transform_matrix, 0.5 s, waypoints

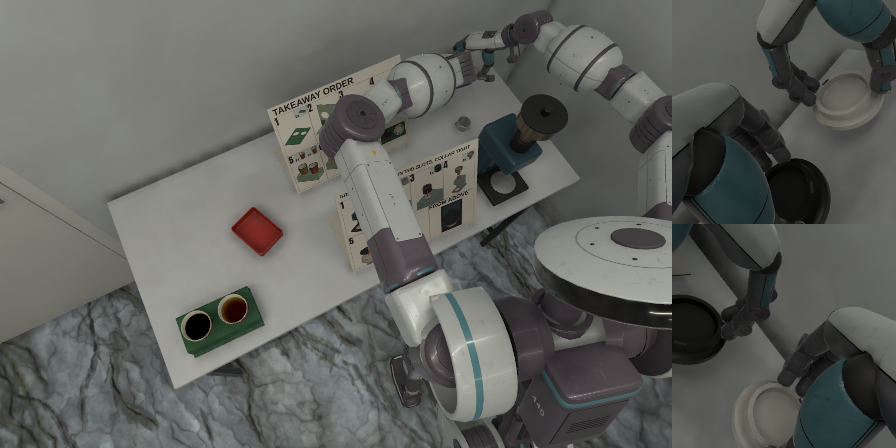R 947 -216 874, 0 0 -100, 70 71 0, 63, tips 22 16 153, 30 100 155, 5 101 155. L 884 -99 876, 0 0 -100, -99 15 0, 63, tips 21 -17 153, 30 -99 155, 5 -102 155. Base. Camera 62 428 2030, 34 -8 -94, -19 -98 1
right matrix: -0.710 0.704 -0.002 0.947 0.704 0.710 0.003 -0.216 0.004 0.001 -1.000 0.874; gripper: 0.063; thumb: 0.022 0.016 0.153; index: 0.030 0.100 0.155; middle: 0.005 0.101 0.155
left matrix: -0.151 -0.989 0.002 0.884 -0.989 0.151 -0.001 -0.099 0.001 -0.002 -1.000 0.876; gripper: 0.063; thumb: 0.021 -0.017 0.153; index: 0.030 -0.099 0.155; middle: 0.005 -0.102 0.155
base: 0.000 0.000 0.000

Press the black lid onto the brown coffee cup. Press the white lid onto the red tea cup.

right matrix: -0.710 0.704 -0.006 0.921 0.704 0.710 0.004 -0.213 0.007 -0.001 -1.000 0.991; gripper: 0.049; thumb: 0.022 0.025 0.152; index: 0.030 0.096 0.155; middle: 0.006 0.094 0.154
left matrix: -0.151 -0.988 -0.002 0.861 -0.989 0.151 0.000 -0.057 0.000 0.002 -1.000 0.984; gripper: 0.049; thumb: 0.022 -0.025 0.152; index: 0.030 -0.095 0.154; middle: 0.006 -0.097 0.154
